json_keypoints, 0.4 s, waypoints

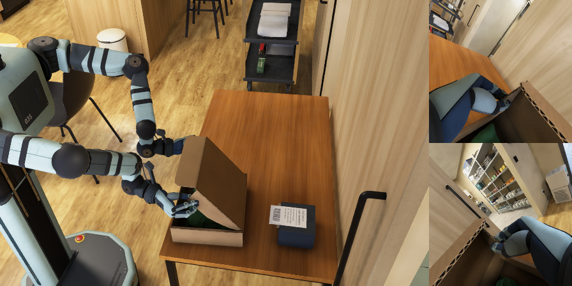R 639 -103 988, 93 37 -8, 35 -92 -15, 1, tips 12 31 104, 17 44 106, 3 45 105, -11 44 102. L 625 131 989, 95 -30 -7, -29 -95 14, 1, tips 13 -31 104, 17 -43 106, 4 -46 106, -11 -46 103. Base. Camera 878 -841 1869, -17 74 -65, 98 19 -4
{"right": {"points": [527.9, -146.9, 997.2, 635.4, -93.1, 989.1, 642.8, -112.6, 985.9], "thumb": [12.0, 31.0, 104.4], "index": [17.2, 43.9, 105.9], "middle": [2.9, 45.4, 105.3], "ring": [-10.8, 43.8, 102.1]}, "left": {"points": [511.3, 167.7, 997.9, 622.2, 121.3, 990.5, 628.3, 141.0, 987.7], "thumb": [12.5, -30.9, 104.3], "index": [17.2, -43.0, 105.7], "middle": [3.6, -45.6, 106.4], "ring": [-11.3, -45.9, 102.9]}, "base": [0.0, 0.0, 0.000]}

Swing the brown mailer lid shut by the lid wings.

{"right": {"points": [523.8, -144.8, 986.6, 630.7, -89.6, 982.5, 638.2, -107.9, 979.6], "thumb": [14.3, 45.7, 99.6], "index": [16.8, 34.1, 102.7], "middle": [3.8, 36.4, 100.5], "ring": [-9.9, 38.9, 99.6]}, "left": {"points": [507.1, 164.3, 986.3, 617.9, 117.4, 983.0, 624.0, 136.2, 980.4], "thumb": [14.7, -45.4, 99.4], "index": [17.3, -35.8, 103.5], "middle": [4.0, -35.3, 101.3], "ring": [-10.3, -42.8, 101.4]}, "base": [-0.4, 0.0, 0.000]}
